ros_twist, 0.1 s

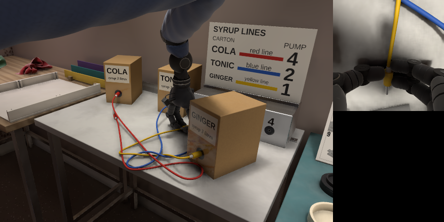R 835 27 852, 10 0 -99, -4 100 0, 8, tips 0 -17 157, 15 11 159, -15 15 160. Base. Camera 312 -643 1295, 51 76 -40, 84 -55 2

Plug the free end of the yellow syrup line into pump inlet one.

twist: {linear: {x: 0.001, y: -0.003, z: 0.022}, angular: {x: 0.00, y: 0.00, z: 0.00}}
gripper: {position: 0.000}
thumb: {thumb_x: 0.000, thumb_y: 0.000, thumb_z: 0.000}
index: {index_x: 0.000, index_y: 0.000, index_z: 0.000}
middle: {middle_x: 0.000, middle_y: 0.000, middle_z: 0.000}
cmd_vel: {linear: {x: 0.000, y: 0.000}, angular: {z: 0.00}}
